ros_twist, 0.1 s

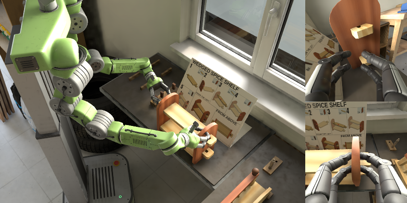R 579 -279 1017, 70 44 -56, 53 -85 -1, 11, tips 19 -14 145, 18 13 145, -18 14 145, -18 -14 145. L 471 47 920, 30 -91 -28, -94 -22 -27, 23, tips 18 20 147, 18 -19 146, -18 -20 147, -18 20 146. Base. Camera 245 -1096 2201, 9 67 -74, 98 -17 -3

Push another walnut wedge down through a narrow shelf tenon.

right_twist: {linear: {x: 0.000, y: 0.000, z: 0.000}, angular: {x: 0.00, y: 0.00, z: 0.00}}
right_gripper: {position: 0.000}
right_thumb: {thumb_x: 0.000, thumb_y: 0.000, thumb_z: 0.000}
right_index: {index_x: 0.000, index_y: 0.000, index_z: 0.000}
right_middle: {middle_x: 0.000, middle_y: 0.000, middle_z: 0.000}
right_ring: {ring_x: 0.000, ring_y: 0.000, ring_z: 0.000}
left_twist: {linear: {x: 0.058, y: 0.130, z: 0.031}, angular: {x: 0.60, y: -0.96, z: -1.03}}
left_gripper: {position: 0.024}
left_thumb: {thumb_x: 0.000, thumb_y: 0.000, thumb_z: 0.000}
left_index: {index_x: 0.000, index_y: 0.000, index_z: 0.000}
left_middle: {middle_x: 0.000, middle_y: 0.000, middle_z: 0.000}
left_ring: {ring_x: 0.000, ring_y: 0.000, ring_z: 0.000}
cmd_vel: {linear: {x: 0.000, y: 0.000}, angular: {z: 0.00}}
